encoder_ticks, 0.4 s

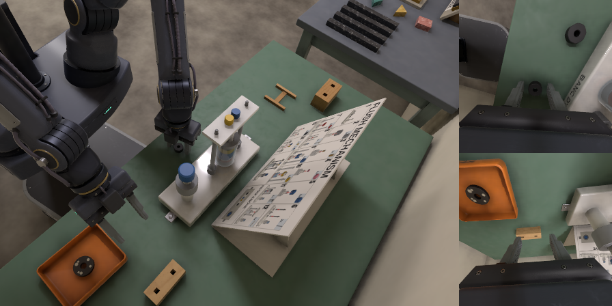R joints -54 30 -55 120 -17 10 29, 498 -199 114, 55 -9 -83, 16 99 0, 55. L joints -13 43 10 105 -37 46 -34, 433 66 15, 0 0 -100, 99 11 0, 46. Torso joints 405. Base. Camera 714 -297 758, -17 49 -86, 86 50 11
1434,2393,1421,3411,1857,2157,2377,55,1905,2541,2164,3241,1630,2573,1659,46,405,0,0,2048

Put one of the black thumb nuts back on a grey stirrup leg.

1434,2393,1421,3411,1856,2157,2377,55,1904,2540,2165,3241,1630,2575,1660,16,405,0,0,2048
